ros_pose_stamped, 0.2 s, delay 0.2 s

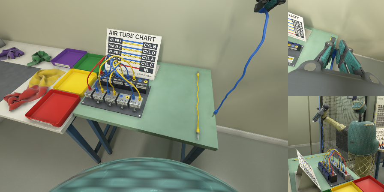R 584 -337 1341, 68 -16 -71, -24 -97 0, 12. Camera 128 1 1447, 65 1 -76, 2 -100 0
pose: {position: {x: 0.5844, y: -0.3368, z: 1.3414}, orientation: {x: 0.918, y: -0.111, z: 0.378, w: 0.044}}
gripper: {position: 0.0124}

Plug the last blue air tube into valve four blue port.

pose: {position: {x: 0.5669, y: -0.3124, z: 1.3785}, orientation: {x: 0.929, y: -0.116, z: 0.349, w: 0.045}}
gripper: {position: 0.0000}
